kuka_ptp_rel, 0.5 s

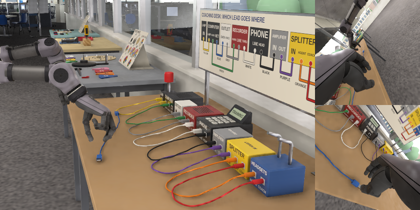R joints 18 -2 69 -10 -51 -2, 585 -285 876, -2 -17 -99, 100 4 -2, 29, tips 15 25 124, 22 69 125, 5 69 125, -11 40 66, -27 38 59. L joints -2 -4 102 44 -80 -83, 423 106 894, 23 -18 -96, -18 96 -23, 29, tips 15 -25 125, 22 -69 125, 5 -69 125, -11 -40 66, -27 -38 60. Torso joints 603. Base. Camera 689 -1460 1291, 7 96 -26, 100 -7 0

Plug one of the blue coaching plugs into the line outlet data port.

R: PTP_REL {A1 0.44, A2 0.21, A3 -1.62, A4 -1.85, A5 1.78, A6 3.08}
R: GRIP(28.8)
L: GRIP(29.1)
